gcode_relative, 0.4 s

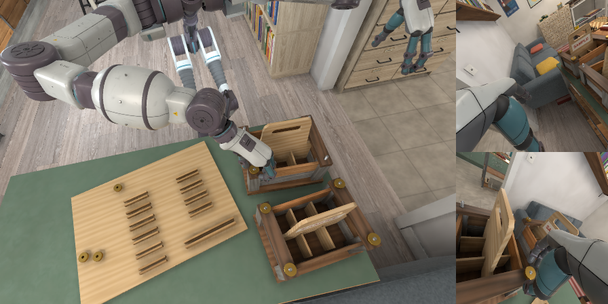R 827 -24 916, 4 1 -100, 78 63 4, 40, tips 21 28 154, 34 88 155, 9 89 155. L 679 498 1046, 0 1 -100, -100 -1 0, 119, tips 21 14 152, 30 -130 154, 6 -130 154. Camera 1088 -155 1523, -49 11 -86, 34 94 -7

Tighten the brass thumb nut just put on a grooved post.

T1 G91 G1 X-2.4 Y0.8 Z-0.6 A0.3 B0.2 C28.5 S40.1
T2 G91 G1 X0.0 Y-0.2 Z0.0
